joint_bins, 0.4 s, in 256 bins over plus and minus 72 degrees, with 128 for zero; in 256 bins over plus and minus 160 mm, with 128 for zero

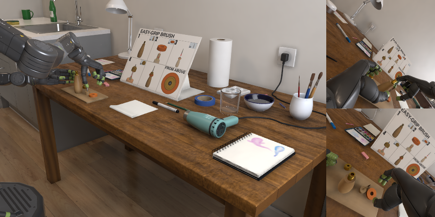R joints 42 49 -57 107 30 -67 54, 493 -232 67, 0 1 -100, 100 -1 0, 45, tips 16 18 124, 23 79 125, 6 77 125, -10 40 64, -21 39 58. L joints 0 0 -32 89 22 2 67, 447 -92 82, 37 -93 -1, -93 -37 0, 60, tips 15 -13 124, 21 -90 126, 4 -87 125, -12 -90 121, -28 -92 108. Torso joints 312. Base. Camera -193 -1395 476, 64 67 -37, 72 -69 0

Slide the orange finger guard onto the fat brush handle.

128 128 128 128 128 128 128 143 127 116 129 129 133 129 128 135 130 128 128 131 128 128 130 128 128 128 127 128 129 128 186 128 128 128 128 128 128 128 128 128 128 128 128 128 128 128 128 128 128 128
